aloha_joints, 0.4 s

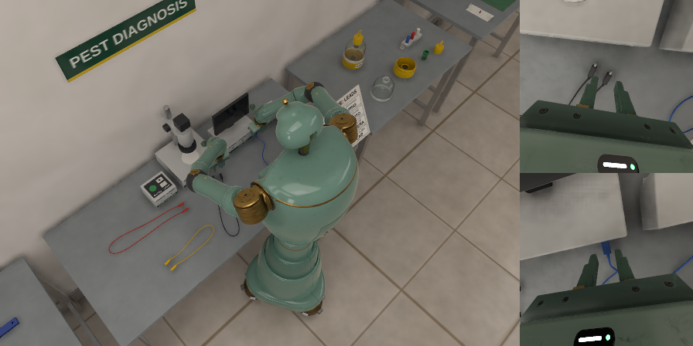R joints 73 31 -114 72 80 -51 71, 523 -233 76, 25 0 -97, 0 -100 0, 31. L joints 66 11 -100 65 87 -74 76, 486 60 88, 10 -1 -99, -13 -99 0, 30. Torso joints 478. Base. Camera -465 669 1854, 38 -36 -85, -68 -73 0
[1.157, 0.197, -1.751, 1.141, 1.519, -1.296, 1.326, 0.27, 1.268, 0.543, -1.991, 1.258, 1.403, -0.892, 1.240, 0.28, 0.478, 0.000, 0.000, 0.000]

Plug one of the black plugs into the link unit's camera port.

[1.116, 0.154, -1.730, 1.035, 1.516, -1.235, 0.974, 0.27, 1.480, 0.660, -1.999, 1.526, 1.622, -1.128, 1.306, 0.28, 0.478, 0.000, 0.000, 0.000]
